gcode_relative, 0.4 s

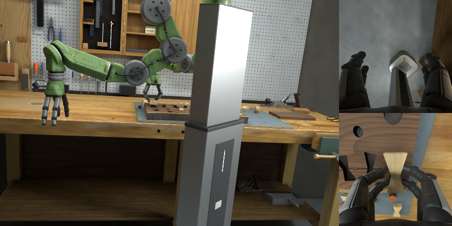R 514 -260 959, 0 0 -100, 58 82 0, 24, tips 18 -19 147, 18 20 146, -18 21 146, -18 -21 147. L 310 480 982, 0 0 -100, 65 -76 0, 126, tips 18 74 147, 18 -74 147, -18 -74 147, -18 74 147. Base. Camera -845 1131 1315, 64 -74 -22, -74 -67 8

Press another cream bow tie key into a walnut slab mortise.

T1 G91 G1 X0.7 Y-0.5 Z-8.5 A0.0 B0.0 C0.0 S9.0
T2 G91 G1 X0.1 Y-0.6 Z0.3
